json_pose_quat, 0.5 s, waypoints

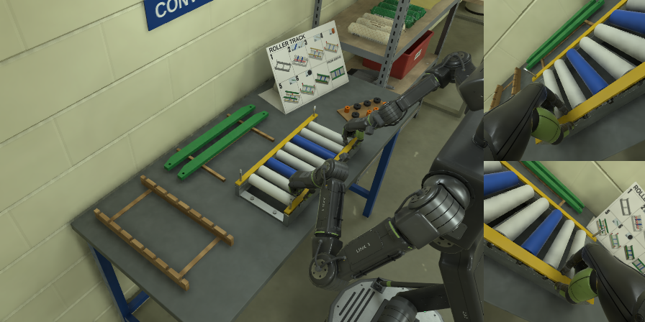R 436 -209 77, 0 0 -100, 100 -1 0, 5, tips 16 32 124, 16 61 125, 7 45 62, -10 43 56, -22 42 51. L 437 130 78, 0 1 -100, -100 1 0, 6, tips 16 -31 124, 16 -59 125, 7 -45 63, -10 -43 56, -22 -42 51. Base. Camera -1 986 1156, 45 -55 -70, -77 -63 0
{"right": {"position": [0.436, -0.209, 0.077], "rotation": [0.002, -0.709, -0.705, -0.001], "gripper": 0.005, "thumb": [0.016, 0.032, 0.124], "index": [0.016, 0.061, 0.125], "middle": [0.007, 0.045, 0.062], "ring": [-0.010, 0.043, 0.056], "little": [-0.022, 0.042, 0.051]}, "left": {"position": [0.437, 0.130, 0.078], "rotation": [0.001, -0.705, 0.709, 0.003], "gripper": 0.006, "thumb": [0.016, -0.031, 0.124], "index": [0.016, -0.059, 0.125], "middle": [0.007, -0.045, 0.063], "ring": [-0.010, -0.043, 0.056], "little": [-0.022, -0.042, 0.051]}, "base": [0.000, 0.000, 0.000]}

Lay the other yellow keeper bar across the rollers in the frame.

{"right": {"position": [0.436, -0.209, 0.071], "rotation": [0.001, -0.706, -0.708, 0.001], "gripper": 0.000, "thumb": [0.020, 0.066, 0.109], "index": [0.021, 0.030, 0.109], "middle": [0.007, 0.044, 0.063], "ring": [-0.010, 0.044, 0.055], "little": [-0.021, 0.041, 0.052]}, "left": {"position": [0.437, 0.130, 0.072], "rotation": [0.001, -0.705, 0.709, 0.002], "gripper": 0.000, "thumb": [0.020, -0.065, 0.109], "index": [0.022, -0.028, 0.109], "little": [-0.021, -0.042, 0.051]}}
